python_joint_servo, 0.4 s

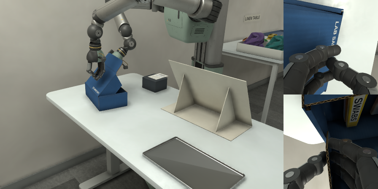R joints 95 28 -128 125 -48 -64 83, 530 -108 885, 75 9 -66, -5 100 7, 0, tips 0 -10 145, 23 4 146, 0 4 147, -23 5 147. L joints 107 9 -127 80 -57 21 -4, 602 60 916, 3 -2 -100, 97 22 2, 0, tips 0 2 143, 23 5 142, 0 -10 148, -23 2 143. Torso joints 744. Base. Camera 823 1363 1361, -32 -87 -38, -94 34 2
right.servo_j([1.657, 0.488, -2.228, 2.187, -0.841, -1.121, 1.453])
right.gripper.move(0.000)
right.move_thumb(0.000, -0.010, 0.145)
right.move_index(0.023, 0.004, 0.146)
right.move_middle(0.000, 0.004, 0.147)
right.move_ring(-0.023, 0.005, 0.147)
left.servo_j([1.871, 0.149, -2.209, 1.391, -0.997, 0.371, -0.078])
left.gripper.move(0.000)
left.move_thumb(0.000, 0.002, 0.143)
left.move_index(0.023, 0.005, 0.142)
left.move_middle(0.000, -0.010, 0.148)
left.move_ring(-0.023, 0.002, 0.143)
torso.move(0.744)
base.move(0.000, 0.000, 0.000)

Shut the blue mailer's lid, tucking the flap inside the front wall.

right.servo_j([1.656, 0.488, -2.231, 2.183, -0.835, -1.121, 1.450])
right.move_thumb(0.000, 0.012, 0.132)
right.move_index(0.023, -0.005, 0.142)
right.move_middle(0.000, -0.009, 0.140)
right.move_ring(-0.023, -0.010, 0.140)
left.servo_j([1.776, 0.002, -2.222, 1.154, -1.029, 0.433, -0.192])
left.move_thumb(0.000, -0.011, 0.135)
left.move_middle(0.000, 0.006, 0.142)
left.move_ring(-0.023, 0.003, 0.142)
